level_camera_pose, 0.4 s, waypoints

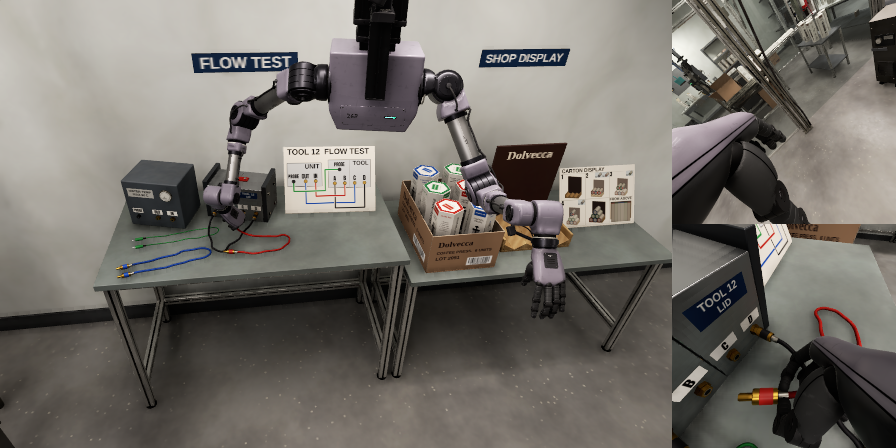R -406 1132 1558, -38 83 42, 92 40 4, 0, tips 14 34 108, 21 54 109, 5 44 63, -12 42 56, -28 39 51. L 543 842 856, 0 100 0, 3 0 100, 96, tips 15 12 123, 26 -105 124, 5 -106 125, -16 -106 122, -40 -102 103. Base. Camera 1191, 2 59 81, 100 -3 0
R398783639462583542592540504000t500500500i500500500m500500500r500500500l500500500 L636710464500600500503500600096t500500500i500500500m500500500r500500500l500500500 B500500500

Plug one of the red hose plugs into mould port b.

R388788644473584547579548462000t502507497i500494497
